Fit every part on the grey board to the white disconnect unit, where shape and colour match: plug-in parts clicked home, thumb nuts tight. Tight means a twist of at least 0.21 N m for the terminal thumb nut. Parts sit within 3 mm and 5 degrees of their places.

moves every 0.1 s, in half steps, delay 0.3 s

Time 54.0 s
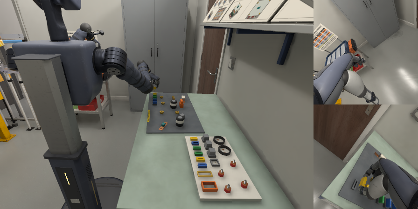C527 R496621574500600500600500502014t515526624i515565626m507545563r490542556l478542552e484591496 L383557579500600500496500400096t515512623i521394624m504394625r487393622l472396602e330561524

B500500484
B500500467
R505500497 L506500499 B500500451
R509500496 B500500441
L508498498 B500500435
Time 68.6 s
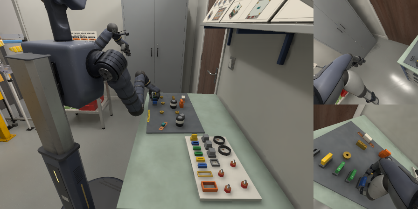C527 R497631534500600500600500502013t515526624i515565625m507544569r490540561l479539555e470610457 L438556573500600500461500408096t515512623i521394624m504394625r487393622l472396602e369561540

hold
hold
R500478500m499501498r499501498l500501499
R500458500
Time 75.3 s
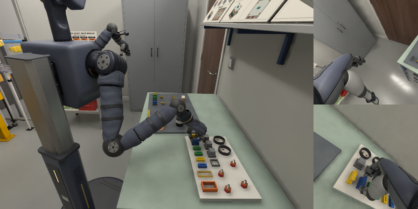C527 R550629410501600501600499498013t514527624i516564625m506545563r490543556l478542551e458610378 L438556573500600500461500408096t515512623i521394624m504394625r487393622l472396602e369561540

hold
hold
Rt505534486
hold
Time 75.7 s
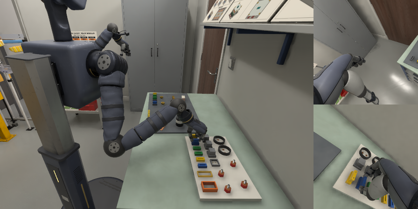C527 R550628410500600501600500498013t514527624i516564625m506545563r490543556l478542551e459610378 L438556573500600500461500408096t515512623i521394624m504394625r487393622l472396602e369561540

Rt504526491i504475490
R500498502t501509498i501491498
Rt499499500i499501500
R501500504t499498500i498502500
Rt500497500i499503500
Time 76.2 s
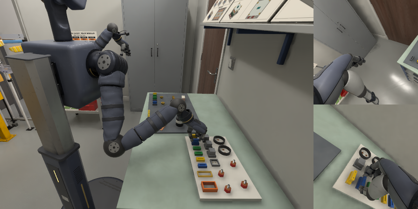C527 R550628410500600501600500498013t515526624i520564625m506545563r490543556l478542551e459610378 L438556573500600500461500408096t515512623i521394624m504394625r487393622l472396602e369561540

Rt500497500i499504500
Rt501492500i498508500m500499505r500498503l501498502
Rt501494500m500498507r500499503l500499502
Rt501497500m500498507r500498506l501498505
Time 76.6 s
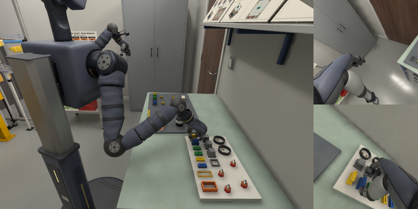C527 R551628411501600501600499498018t514523624i517567626m506545563r490543556l478542551e459610378 L438556573500600500461500408096t515512623i521394624m504394625r487393622l472396602e369561540

Rm500500506r500499503l500500504e501496494
Rm500500504r500500502l500499503e506480468
R500500498m500500503r500500502l500500502e512462445
Re516452438
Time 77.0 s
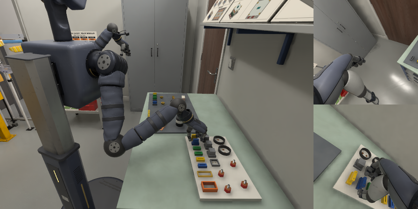C527 R551628411500600501600500498026t515517624i515575626m506543570r490541561l478540555e459610378 L438556573500600500461500408096t515512623i521394624m504394625r487393622l472396602e369561540

Rr500500502l501500502e519448439
Rr500500502e521446443
Rr500500502e522446449
Rl500500501e516464468
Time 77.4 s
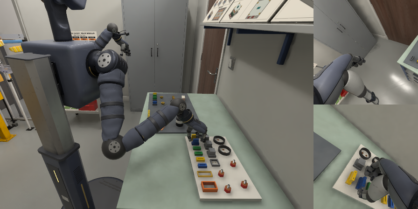C527 R551628410500600501600500498026t515518624i515575626m506543574r490541563l478540558e461603368 L438556573500600500461500408096t515512623i521394624m504394625r487393622l472396602e369561540

Rr500499501
Rr500499501
hold
hold
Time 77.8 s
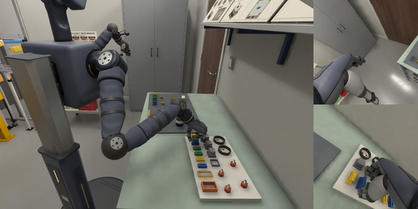C527 R551628410500600501600500498026t515518624i515575626m506543574r490541565l479539559e465593358 L438556573500600500461500408096t515512623i521394624m504394625r487393622l472396602e369561540

R500478510
R500458529
R501456559
R503466587e576508534
R502480602
R503492606
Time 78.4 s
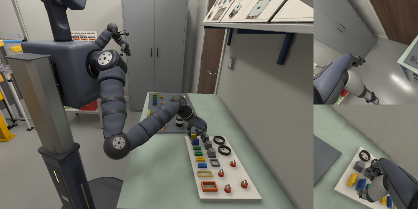C527 R551624413501600501600499498026t515518624i515575626m506543574r490540566l478539559e469593358 L438556573500600500461500408096t515512623i521394624m504394625r487393622l472396602e369561540

R503496606
R503498606500498500500e579506568
R501498606e574502573
R500498604e565504581
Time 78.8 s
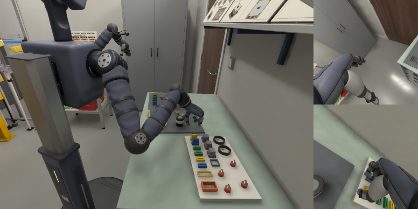C527 R551619434500600501600500498026t515518624i515575626m506543574r490540566l478539559e485596368 L438556573500600500461500408096t515512623i521394624m504394625r487393622l472396602e369561540

R498498604e554504587
R494498605
R490496604
R484498605500498500500
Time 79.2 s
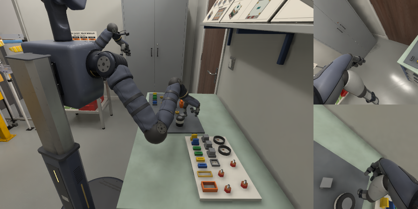C527 R551619457501600501600499499026t515518624i515575626m506543574r490540566l478539559e502597385 L438556573500600500461500408096t515512623i521394624m504394625r487393622l472396602e369561540

R478498604
R471498602
R462498597
R455498594
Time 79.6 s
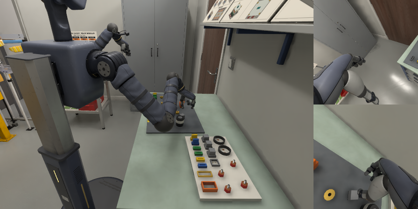C527 R549618481500600500600500499026t515518624i515575626m506543574r490540566l478539559e509598406 L438556573500600500461500408096t515512623i521394624m504394625r487393622l472396602e369561540

R447498592502498500500
R440498587
R432498579500498500500e474500576
R427498574e470498573
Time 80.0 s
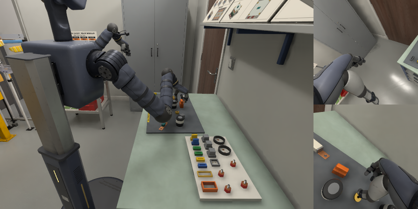C527 R542618502500600500600500500026t515518624i515575626m506543574r490540566l478539559e508601428 L438556573500600500461500408096t515512623i521394624m504394625r487393622l472396602e369561540

R422498568e461498569
R417498565e456498566
R417498563e444502566
R417502563500498502500e427506565
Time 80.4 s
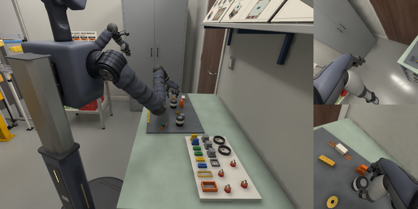C527 R527618521501600500600499501026t515518624i515575626m506543574r490540566l478539559e501601446 L438556573500600500461500408096t515512623i521394624m504394625r487393622l472396602e369561540

R418510561e430502557
R427520555
R449530539
R472534522
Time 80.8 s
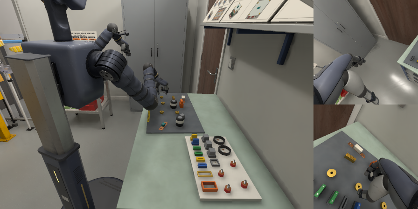C527 R509618535500600500600500502026t515518624i515575626m506543574r490540566l478539559e489601460 L438556573500600500461500408096t515512623i521394624m504394625r487393622l472396602e369561540

R489524508
R496508501
hold
hold
